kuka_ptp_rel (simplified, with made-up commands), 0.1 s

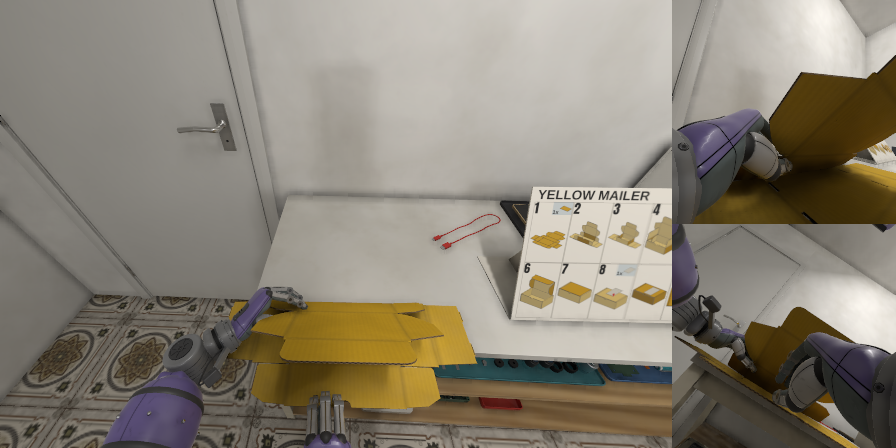R joints 19 20 -80 97 -107 -76 107, 288 43 791, 87 12 -47, 47 6 88, 10, tips 15 31 124, 22 55 123, 5 56 123, -12 55 120. L joints 20 12 4 86 113 -55 -64, 459 107 801, 25 -87 -42, -76 9 -64, 0, tips 14 -42 123, 21 -54 125, 1 -55 126, -12 -55 122. Torso joints 425. Base. Camera 171 7 1314, 75 6 -66, 8 -100 0

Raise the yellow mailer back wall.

R: PTP_REL {A1 -0.28, A2 4.18, A3 0.40, A4 2.78, A5 0.47, A6 0.46, A7 0.96}
R: GRIP(31.9)
R: SET_index({index_x -1.0, index_y 0.1, index_z 0.2})
R: SET_middle({middle_x -1.0, middle_y 0.4, middle_z 0.2})
R: SET_ring({ring_x 0.0, ring_y 1.6, ring_z 0.2})
L: PTP_REL {A1 -0.01, A2 0.02, A3 0.04, A4 -0.01, A5 0.05, A6 -0.05, A7 -0.02}
